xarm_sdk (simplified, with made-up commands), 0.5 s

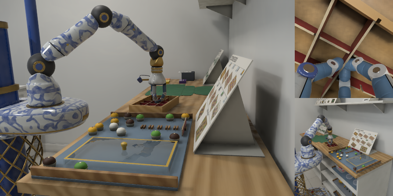R 512 299 29, -1 -1 -100, 20 98 -1, 0, tips 0 -8 146, 5 5 145, -5 5 146. Base. Camera 729 -1019 307, -20 96 -19, 98 19 -4
arm.set_servo_cartesian([511.6, 299.0, 28.8, -179.4, -0.5, 168.2])
arm.set_gripper_position(0)
arm.move_thumb(0.0, -8.4, 145.9)
arm.move_index(5.1, 4.6, 145.4)
arm.move_middle(-5.0, 4.5, 145.7)
base.move(0.0, 0.0, 0.0)

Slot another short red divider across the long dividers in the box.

arm.set_servo_cartesian([512.5, 298.5, 29.5, -179.4, -0.6, 168.2])
arm.set_gripper_position(51)
arm.move_thumb(0.0, -14.6, 146.0)
arm.move_index(10.6, 7.6, 145.7)
arm.move_middle(-10.4, 7.6, 146.0)
base.move(0.1, -0.3, 0.0)
